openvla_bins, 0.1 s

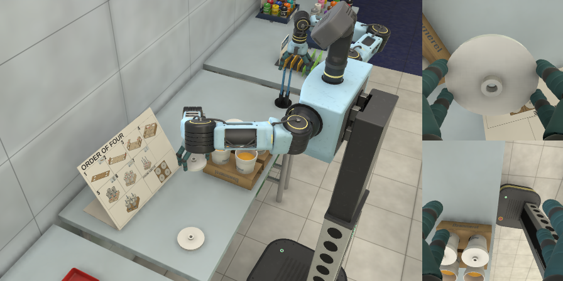R 370 -321 1866, 0 75 66, 93 24 -27, 104, tips 18 -60 131, 19 60 131, -19 60 131, -19 -60 131. L -69 78 1663, -1 76 65, -80 38 -46, 87, tips 19 50 131, 19 -52 131, -19 -53 132, -19 51 131. Base. Camera 1325, 0 -75 -66

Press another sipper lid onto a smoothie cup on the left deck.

128 128 128 128 128 128 238 128 128 128 128 128 128 128 128 128 128 128 128 138 116 137 128 129 129 164 128 128 128 128 128 128 128 128 128 128 128 128 128 128 128
